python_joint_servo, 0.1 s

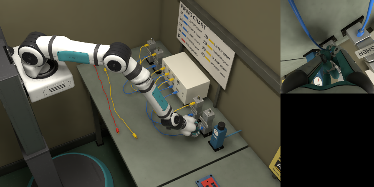R joints 42 81 69 -74 -26 43, 674 -403 49, 69 -5 -72, 72 -5 70, 24, tips 0 32 89, 8 -1 147, -3 -11 124, 8 -14 107, -9 -1 147. Torso joints 940. Base. Camera -78 -1137 1398, 34 60 -73, 87 -49 0
arm.servo_j([0.727, 1.415, 1.211, -1.287, -0.461, 0.746])
arm.gripper.move(0.024)
arm.move_thumb(0.000, 0.032, 0.089)
arm.move_index(0.008, -0.001, 0.147)
arm.move_middle(-0.003, -0.011, 0.124)
arm.move_ring(0.008, -0.014, 0.107)
arm.move_little(-0.009, -0.001, 0.147)
torso.move(0.940)
base.move(0.000, 0.000, 0.000)

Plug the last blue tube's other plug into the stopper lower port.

arm.servo_j([0.723, 1.418, 1.198, -1.280, -0.467, 0.744])
arm.gripper.move(0.030)
arm.move_thumb(0.000, 0.028, 0.100)
arm.move_index(0.005, 0.003, 0.144)
arm.move_middle(-0.012, -0.016, 0.111)
arm.move_ring(0.012, -0.016, 0.094)
arm.move_little(-0.005, 0.003, 0.144)
